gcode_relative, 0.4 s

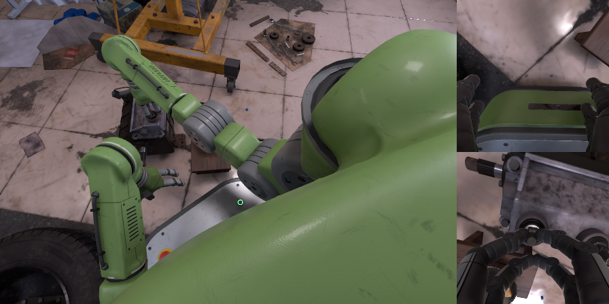R 603 -72 247, 1 1 -100, 97 -25 0, 6, tips 19 -12 146, 18 10 145, -18 6 145, -18 -4 145. L 312 61 269, 0 0 -100, 0 -100 0, 126, tips 18 74 147, 18 -74 147, -18 -74 147, -18 74 147. Camera 78 -35 864, 33 -24 -91, -59 -81 0

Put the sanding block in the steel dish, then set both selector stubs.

T1 G91 G1 X4.5 Y0.1 Z-0.1 A0.3 B0.1 C13.2 S0.0
